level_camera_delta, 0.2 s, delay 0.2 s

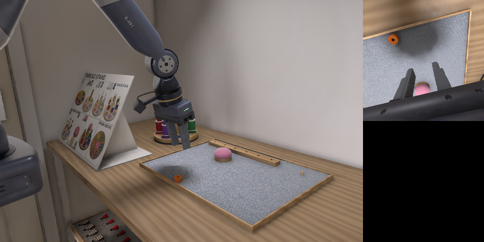R -16 246 724, 16 98 14, -66 0 75, 36. Base. Camera 333, -1 25 97, 100 5 0

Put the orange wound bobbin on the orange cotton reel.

R492531434498505501504 B500500500
